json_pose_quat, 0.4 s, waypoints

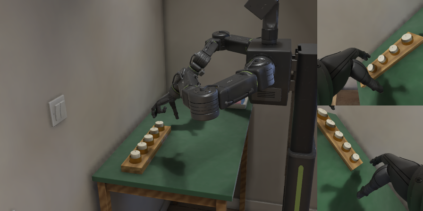R 450 -67 182, 0 0 -100, 95 31 0, 81, tips 12 -10 103, 20 89 104, 5 89 105, -9 34 55, -18 33 50. L 447 203 182, 0 0 -100, -100 0 0, 81, tips 12 10 103, 20 -89 104, 5 -90 106, -8 -34 55, -18 -32 50. Base. Camera -6 1525 749, 32 -88 -35, -94 -33 -5
{"right": {"position": [0.450, -0.067, 0.182], "rotation": [0.003, 0.585, 0.811, 0.000], "gripper": 0.081, "thumb": [0.012, -0.010, 0.103], "index": [0.020, 0.089, 0.104], "middle": [0.005, 0.089, 0.105], "ring": [-0.009, 0.034, 0.055], "little": [-0.018, 0.033, 0.050]}, "left": {"position": [0.447, 0.203, 0.182], "rotation": [0.002, -0.708, 0.707, 0.000], "gripper": 0.081, "thumb": [0.012, 0.010, 0.103], "index": [0.020, -0.089, 0.104], "middle": [0.005, -0.090, 0.106], "ring": [-0.008, -0.034, 0.055], "little": [-0.018, -0.032, 0.050]}, "base": [0.000, 0.000, 0.000]}

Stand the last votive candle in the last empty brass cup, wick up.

{"done": true}
